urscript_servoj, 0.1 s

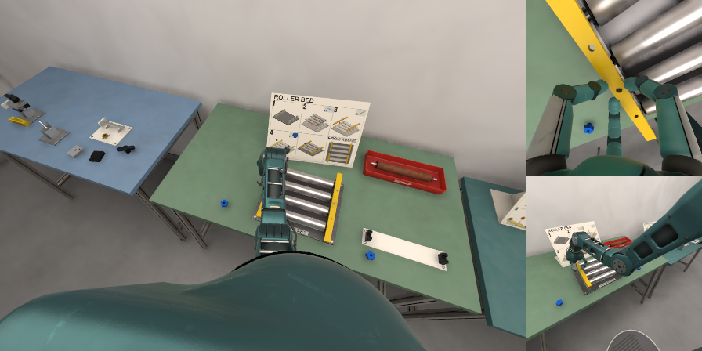R joints -20 28 69 8 -59 164, 564 183 91, -1 -4 -100, -83 -55 3, 26, tips 0 -19 151, 21 12 152, -17 10 151. Torso joints 828. Base. Camera 96 26 861, 52 21 -83, 37 -93 0
servoj([-0.3468, 0.4805, 1.2124, 0.1433, -1.0355, 2.8632])
rq_move(211)
set_thumb([0.000, -0.019, 0.151])
set_index([0.021, 0.012, 0.152])
set_middle([-0.017, 0.010, 0.151])
set_torso([0.828])
set_base([0.000, 0.000, 0.0000])

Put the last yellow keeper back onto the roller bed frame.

servoj([-0.3508, 0.4817, 1.1787, 0.1352, -1.0029, 2.8616])
rq_move(236)
set_thumb([0.001, -0.014, 0.149])
set_index([0.009, 0.004, 0.146])
set_middle([-0.012, 0.011, 0.149])
